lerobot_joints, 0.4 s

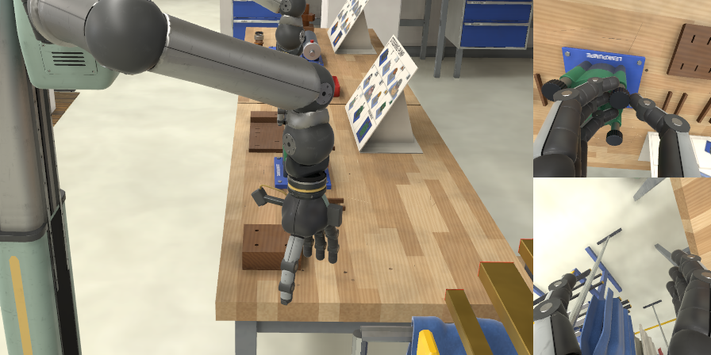R joints 105 66 -125 103 -67 2 61, 477 -412 192, 1 2 -100, 43 90 3, 122, tips 0 -71 144, 23 69 147, 0 69 147, -23 69 147. L joints 86 69 -107 96 -69 -4 29, 468 451 149, 0 0 -100, -5 100 0, 22, tips 0 17 145, 23 -13 144, 0 -22 147, -23 -11 144. Torso joints 916. Base. Camera 416 -1407 806, 0 91 -41, 100 1 1
{"right_j1.pos": 104.8, "right_j2.pos": 65.6, "right_j3.pos": -124.5, "right_j4.pos": 102.6, "right_j5.pos": -66.8, "right_j6.pos": 2.2, "right_j7.pos": 60.9, "right_grip.pos": 97, "right_thumb_x.pos": 0.0, "right_thumb_y.pos": -70.6, "right_thumb_z.pos": 144.4, "right_index_x.pos": 23.0, "right_index_y.pos": 68.6, "right_index_z.pos": 146.7, "right_middle_x.pos": 0.0, "right_middle_y.pos": 69.3, "right_middle_z.pos": 147.1, "right_ring_x.pos": -23.0, "right_ring_y.pos": 68.7, "right_ring_z.pos": 146.7, "left_j1.pos": 86.0, "left_j2.pos": 69.3, "left_j3.pos": -107.0, "left_j4.pos": 96.3, "left_j5.pos": -69.2, "left_j6.pos": -3.7, "left_j7.pos": 29.5, "left_grip.pos": 17, "left_thumb_x.pos": 0.0, "left_thumb_y.pos": 17.5, "left_thumb_z.pos": 144.6, "left_index_x.pos": 23.0, "left_index_y.pos": -12.6, "left_index_z.pos": 144.4, "left_middle_x.pos": 0.0, "left_middle_y.pos": -22.1, "left_middle_z.pos": 147.1, "left_ring_x.pos": -23.0, "left_ring_y.pos": -10.7, "left_ring_z.pos": 144.0, "t1.pos": 916.1, "forward.pos": 0.0, "left.pos": 0.0, "turn_left.pos": 0.0}

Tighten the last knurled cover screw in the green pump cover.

{"right_j1.pos": 104.8, "right_j2.pos": 65.7, "right_j3.pos": -124.5, "right_j4.pos": 102.7, "right_j5.pos": -66.8, "right_j6.pos": 2.1, "right_j7.pos": 60.9, "right_grip.pos": 97, "right_thumb_x.pos": 0.0, "right_thumb_y.pos": -70.5, "right_thumb_z.pos": 144.5, "right_index_x.pos": 23.0, "right_index_y.pos": 69.4, "right_index_z.pos": 147.1, "right_middle_x.pos": 0.0, "right_middle_y.pos": 69.3, "right_middle_z.pos": 147.0, "right_ring_x.pos": -23.0, "right_ring_y.pos": 68.6, "right_ring_z.pos": 146.8, "left_j1.pos": 88.1, "left_j2.pos": 69.3, "left_j3.pos": -109.8, "left_j4.pos": 96.8, "left_j5.pos": -68.2, "left_j6.pos": -3.3, "left_j7.pos": -21.1, "left_grip.pos": 5, "left_thumb_x.pos": 0.0, "left_thumb_y.pos": 7.1, "left_thumb_z.pos": 140.3, "left_index_x.pos": 23.0, "left_index_y.pos": -13.1, "left_index_z.pos": 144.5, "left_middle_x.pos": 0.0, "left_middle_y.pos": -8.1, "left_middle_z.pos": 143.1, "left_ring_x.pos": -23.0, "left_ring_y.pos": -11.1, "left_ring_z.pos": 144.2, "t1.pos": 916.5, "forward.pos": -0.1, "left.pos": -0.1, "turn_left.pos": 0.0}
